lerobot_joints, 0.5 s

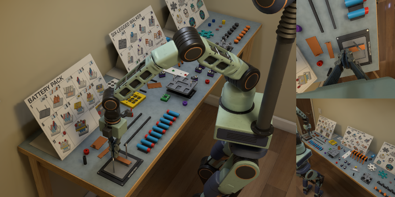R joints -49 47 -23 93 24 45 121, 483 292 47, 0 0 -100, -96 26 0, 2. Torso joints 404. Base. Camera 72 1303 1173, 20 -76 -61, -96 -26 1
{"j1.pos": -49.2, "j2.pos": 46.9, "j3.pos": -23.3, "j4.pos": 92.8, "j5.pos": 24.0, "j6.pos": 45.3, "j7.pos": 120.7, "grip.pos": 1, "t1.pos": 403.5, "forward.pos": 0.0, "left.pos": 0.0, "turn_left.pos": 0.0}

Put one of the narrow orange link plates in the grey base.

{"j1.pos": -44.1, "j2.pos": 42.4, "j3.pos": -18.2, "j4.pos": 101.4, "j5.pos": 29.6, "j6.pos": 33.9, "j7.pos": 112.9, "grip.pos": 0, "t1.pos": 403.5, "forward.pos": 0.0, "left.pos": 0.0, "turn_left.pos": 0.0}
